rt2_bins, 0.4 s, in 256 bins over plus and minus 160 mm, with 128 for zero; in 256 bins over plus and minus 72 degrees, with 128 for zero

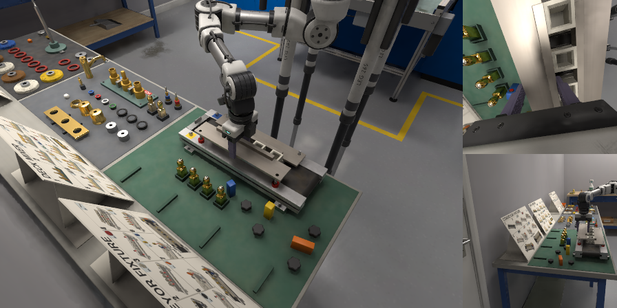R 636 -22 110, 0 0 -100, -100 2 0, 59. Base. Camera 1120 324 715, -54 -42 -73, -61 79 0

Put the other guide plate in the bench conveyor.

0 128 127 123 128 128 128 141 128 128 128
